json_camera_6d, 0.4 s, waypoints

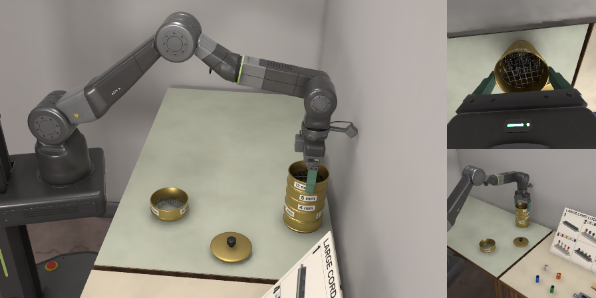R 221 68 1261, -3 84 53, -8 53 -84, 105. Base. Camera 878, 3 -84 -53
{"arm": {"position": [0.221, 0.068, 1.261], "rotation": [0.996, 0.069, -0.056, -0.084, 0.531, -0.843], "gripper": 0.105}, "base": [0.000, 0.000, 0.000]}

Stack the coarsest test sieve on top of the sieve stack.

{"arm": {"position": [0.221, 0.068, 1.261], "rotation": [0.997, 0.063, -0.051, -0.076, 0.530, -0.845], "gripper": 0.110}, "base": [0.000, 0.000, 0.000]}
